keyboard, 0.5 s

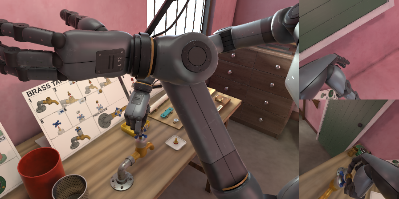R -31 548 637, 0 100 1, -40 1 -92, 5, tips 17 30 107, 25 58 109, 6 45 64, -13 42 56. L -157 96 332, -86 -17 49, 49 2 87, 96, tips 17 13 122, 29 -106 123, 6 -107 125, -18 -107 121. Base. Camera 721, 0 55 84, 100 0 0

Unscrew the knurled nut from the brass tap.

R> d3 s3 q58 x5 thumb 0 -1 0 index 0 1 1
